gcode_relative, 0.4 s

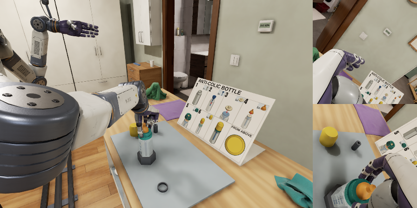R 550 -149 162, -1 0 -100, 73 68 0, 41, tips 15 15 124, 24 70 125, 6 73 125, -9 41 58, -21 40 52. L 447 274 544, 53 -82 -22, -84 -54 0, 96, tips 15 12 123, 21 -106 124, 4 -106 125, -13 -107 122, -28 -104 102. Base. Camera 341 -683 525, 41 82 -40, 89 -46 -3

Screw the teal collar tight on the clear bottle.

T1 G91 G1 X0.8 Y-0.9 Z0.0 A0.0 B-0.3 C-38.7 S26.5
T1 M100 (ring) -0.6 2.4 -1.9
T1 M100 (little) -0.3 0.8 -1.7
